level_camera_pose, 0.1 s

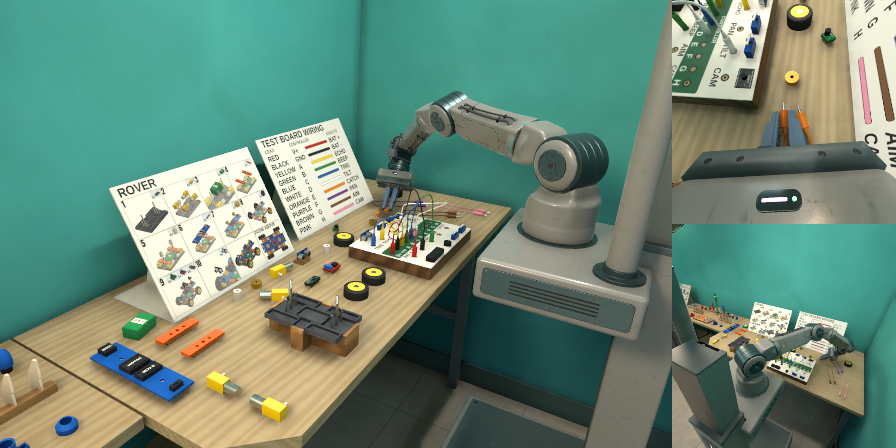R 175 574 1558, -27 71 -65, -92 0 38, 10. Base. Camera 609, 1 38 93, 100 -2 0
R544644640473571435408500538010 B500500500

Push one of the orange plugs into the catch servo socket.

R543634635473574439409501542000
